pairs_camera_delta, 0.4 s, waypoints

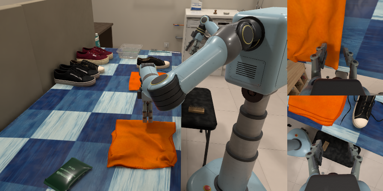R 323 -310 1556, -43 83 35, -27 -49 83, 75. L 20 106 1041, 1 93 36, 5 -36 93, 50. Camera 1391, 1 -87 -49

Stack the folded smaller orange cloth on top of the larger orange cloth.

R: position x=+1 y=+0 z=+1 | L: position x=-7 y=+27 z=+22 rotation rx=+7.5 ry=-0.7 rz=+0.7
